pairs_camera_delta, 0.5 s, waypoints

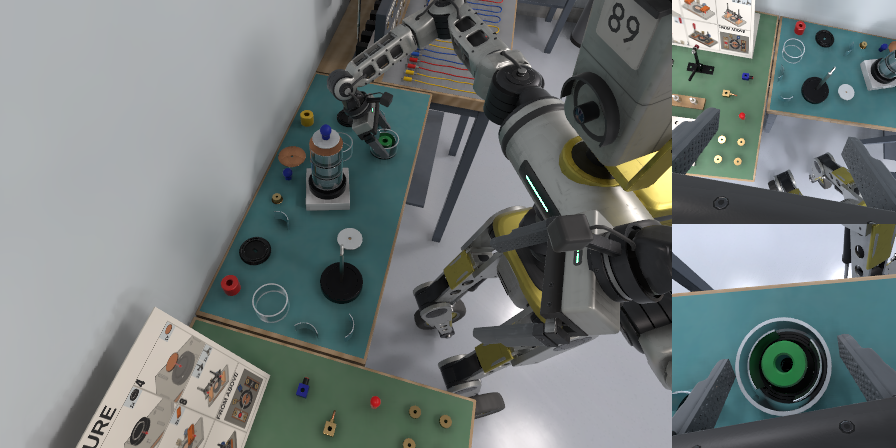R 133 -229 1131, 57 50 65, -12 83 -54, 93. L 184 72 478, -55 27 79, 35 -79 51, 110. Base. Camera 867, -1 -54 -84

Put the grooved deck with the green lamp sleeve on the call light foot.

R: position x=-1 y=+11 z=+16 rotation rx=-0.3 ry=+1.8 rz=-15.3 | L: position x=+0 y=+0 z=+0 rotation rx=-0.1 ry=+0.0 rz=-0.2 | base forward=+0 left=+0 turn_left=+0.0
